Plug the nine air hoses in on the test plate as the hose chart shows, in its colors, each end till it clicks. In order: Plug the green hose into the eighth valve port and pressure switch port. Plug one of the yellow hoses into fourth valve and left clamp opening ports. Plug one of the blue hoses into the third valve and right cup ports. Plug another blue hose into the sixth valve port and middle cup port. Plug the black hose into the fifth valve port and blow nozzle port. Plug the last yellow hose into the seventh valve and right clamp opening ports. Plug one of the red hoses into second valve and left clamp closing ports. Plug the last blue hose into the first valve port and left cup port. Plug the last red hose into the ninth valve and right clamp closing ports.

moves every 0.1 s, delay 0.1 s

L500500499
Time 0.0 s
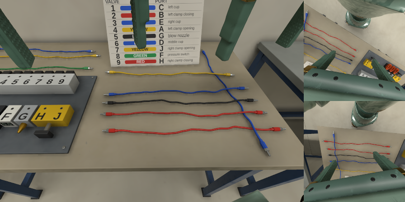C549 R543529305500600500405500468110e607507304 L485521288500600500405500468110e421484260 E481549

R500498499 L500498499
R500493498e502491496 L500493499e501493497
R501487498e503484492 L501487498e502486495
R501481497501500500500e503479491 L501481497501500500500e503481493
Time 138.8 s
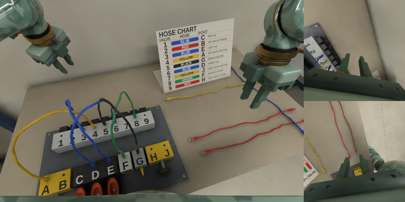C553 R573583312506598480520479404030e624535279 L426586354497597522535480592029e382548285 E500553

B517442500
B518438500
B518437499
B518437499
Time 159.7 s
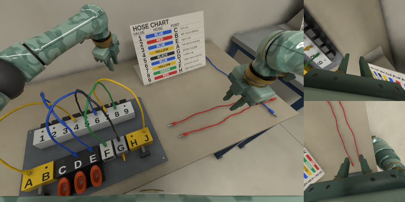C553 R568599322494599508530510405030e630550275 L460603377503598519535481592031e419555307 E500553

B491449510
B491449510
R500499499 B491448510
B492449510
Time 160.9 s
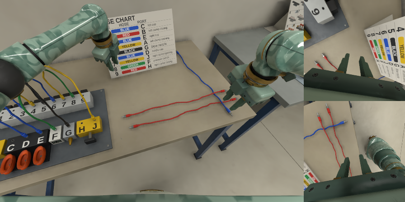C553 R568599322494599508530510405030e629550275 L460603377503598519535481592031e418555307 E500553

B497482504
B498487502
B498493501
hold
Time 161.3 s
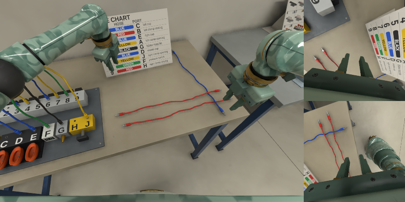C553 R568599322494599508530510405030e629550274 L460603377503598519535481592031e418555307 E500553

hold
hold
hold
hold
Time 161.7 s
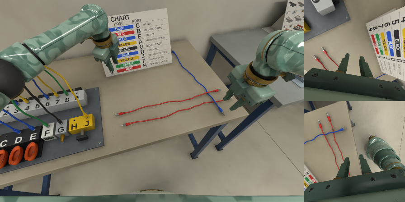C553 R568599322494599508530510405030e630550274 L460603377503598519535481592031e419555307 E500553

hold
hold
hold
hold
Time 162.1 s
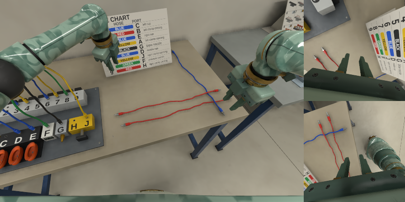C553 R568599322494599508530510405030e630550274 L460603377503598519535481592031e419555307 E500553

R506504511502499496500 L504514498500496504500
R512509523504499492500 L508529497500492508500
R516514530505498489500 L510537497500490511500
R518516534506498487500 L511538495500489512500
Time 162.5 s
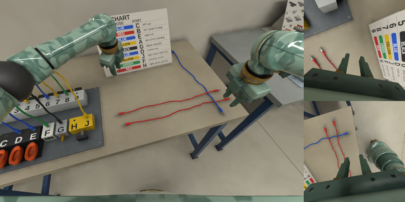C553 R573602331504599513533511406030e627552278 L463613376491598518527485595031e425558308 E500553

R518517536506498486500 L510534493501489513500
R518518537506498485500 L509530491501489514500
R517519539506497484500 L508524489500490514500
R516519539506497484500 L507517486499490514500
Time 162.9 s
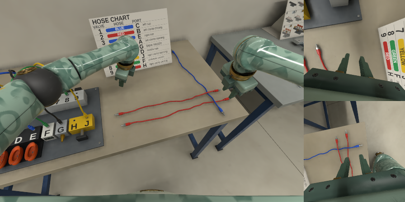C553 R581611347525595521538510408030e619557286 L467627373469594515514489598031e440563308 E500553

R515519538506498484500 L504509480499490514500
R514517537506499483500 L502501475499491514500
R512513535505499483500 L499494469497491515500
R509509533504500484500 L496490464496491515500
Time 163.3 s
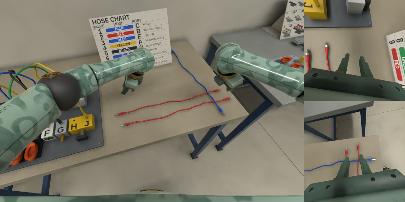C553 R587619365549583527542505409030e608563294 L468627360445584506500493600031e448565307 E500553

R507510531503501485500 L494489460495492514500e496498501
R505512528503501486500 L492492458495493513500e495490505
R503519521502501489500 L492503464495494511500e500489504
R502524514502501493500 L494514473496495508500e506495501
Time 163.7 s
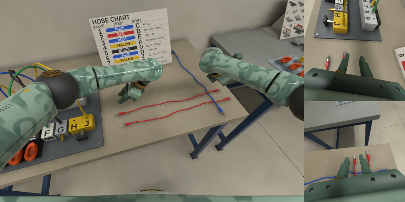C553 R590625375562573528541500409030e593566301 L466626346433574497493497600031e447563308 E500553

R501525508 L497518484497497505500e508504497
R500521503501500498500 L498518492
R500512500 L499511496
R499504499
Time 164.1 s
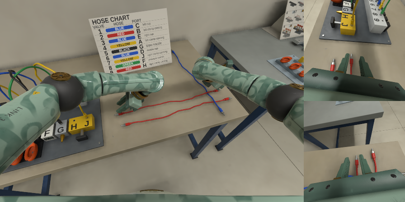C553 R590634378565570528540500408030e586570302 L464633341429570493490500600031e449566307 E500553

L500500499
hold
R500502500 L500502500
R502512500 L499512500
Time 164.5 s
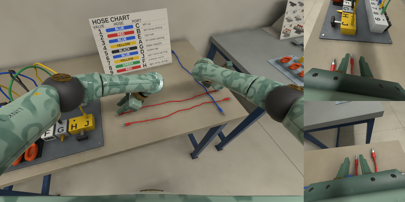C553 R590635378565570528540500408030e586570302 L464634341430571493490500600031e449566307 E500553

R503522500 L499522499
R502521500 L499521498500500499500
R501514500 L500515499500500499500
R500508499 L500508500
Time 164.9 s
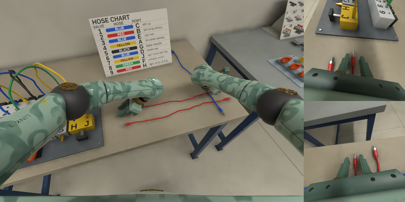C553 R591643378565570528540500408030e581573302 L464642341430571493490500599031e453572304 E500553

R500505499 L500504499
R500502500500500501500
R499500500
hold
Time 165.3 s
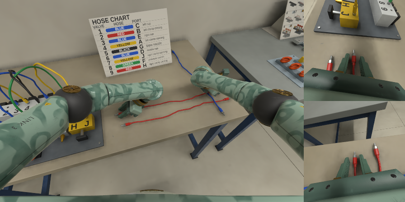C553 R591644378565571528540500408030e580574302 L464643341430571493490500599031e453572304 E500553

R500499499500500500470 L500500500500500500469
hold
hold
hold
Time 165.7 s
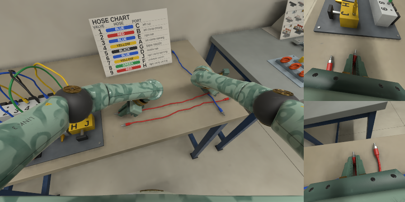C553 R591644378565571528540500408011e580574302 L464643341430571493490500599011e453573304 E500553

hold
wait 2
R498486498500500501500 L498487502501500499500
R495472495500500503500 L497473505503501498500
R490462489500502506500 L494464510506501496500
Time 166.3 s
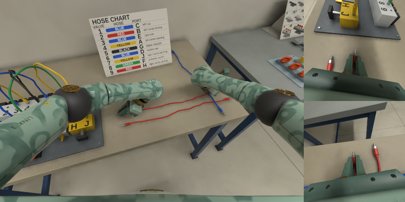C553 R590640377564572528540501408011e586572301 L464640342431572494490499600011e448569306 E500553

R484458484500503508500e529483497 L491460515508501494500
R479457482500504511500 L488459520510502492500
R475458480500505513500 L486460524512503491500
R472459477500506514500 L485461525513503489500
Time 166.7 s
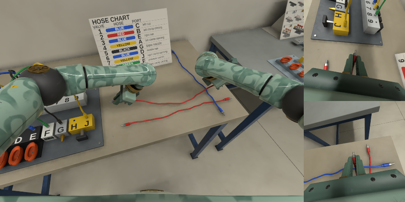C553 R582623370554580527536507407011e598565299 L460623349439579507493486599011e433557309 E500553

R471461476500506515500 L485463524513503489500
R468462475500507515500 L484463524513504488500
R466464474500507515500 L484463524513504488500
R465464474500508516500 L484463524513504488500
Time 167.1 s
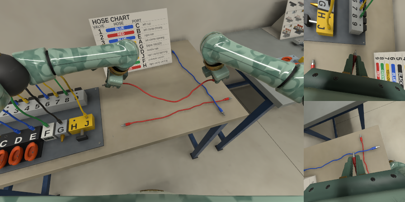C553 R567604359535590524523516404011e603558299 L452604362456585528494466594011e416550307 E500553

R466465474500508516500 L484462523513504487500
R465466474500509516500 L484461521513504487500
R463467475500509516500 L485461519512505487500
R463469476501509515500 L485462517511505487500
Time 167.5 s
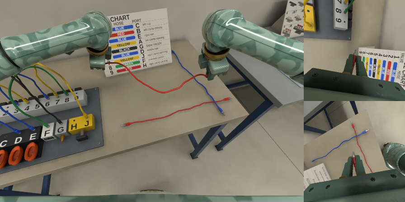C553 R552590348516596522507521402011e605549300 L445588371476585546491450586011e403547301 E500553

R463472476501510514500 L485463515510505487500
R466475478501509513500 L487466512508504489500
R471479482500508511500 L489471508507504490500
R483488489500505507500 L494482504
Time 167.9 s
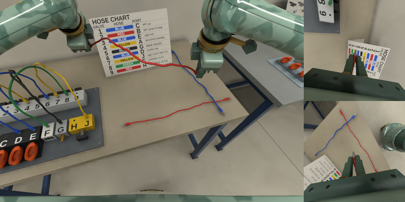C553 R539580340503597523491523403011e604542302 L440574376492582557488442581011e394544295 E500553

hold
hold
L501500500500500500500
hold
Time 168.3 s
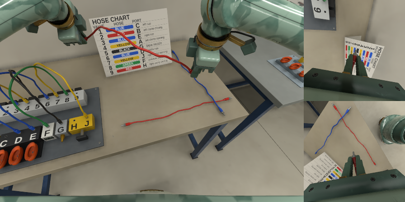C553 R536578338499597523488522403011e603541302 L439572377495581559487441580011e393544295 E500553

L499500499
hold
L500500499
hold
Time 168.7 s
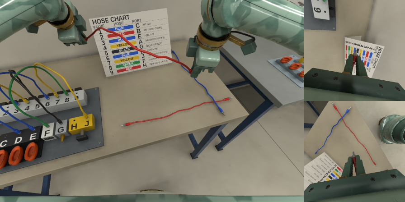C553 R536578338499597523488522403011e603541302 L439572377495581559487441580011e393544294 E500553

L500500499
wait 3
B500501500
B499505500
B498510500
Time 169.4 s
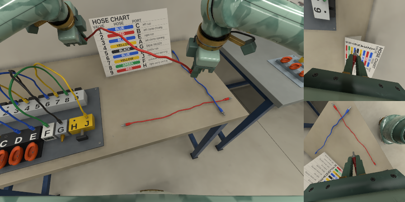C553 R536578338499597523488522403011e603541302 L439572377495581559487441580011e392544294 E500553

B498515500
B497520500
B496525500
B496529500
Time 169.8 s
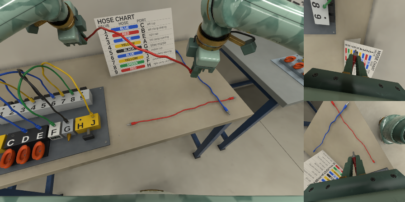C553 R536578338499597523488522403011e605541302 L439572377495581559487441580011e394544295 E500553

B495533500
B494538500
B493542500
B493545500
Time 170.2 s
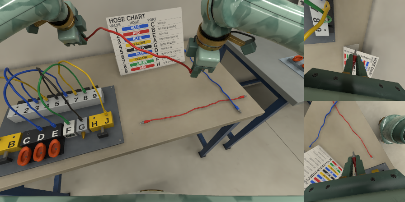C553 R536578338499597523488522403011e603541302 L439572377495581559487441580011e392544294 E500553

B493547501
B492550501
B492552500
B492553500
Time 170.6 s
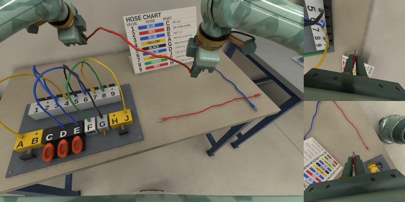C553 R536578338499597523488522403011e603541302 L439572377495581559487441580011e393544294 E500553

B491554500
B491554500
B492554500
B492554500
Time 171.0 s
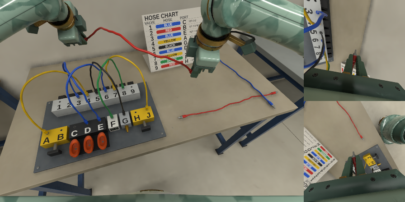C553 R536578338499597523488522403011e603541302 L439572377495581559487441580011e393544295 E500553

B492552501
B492550501
B493548500
B493546500
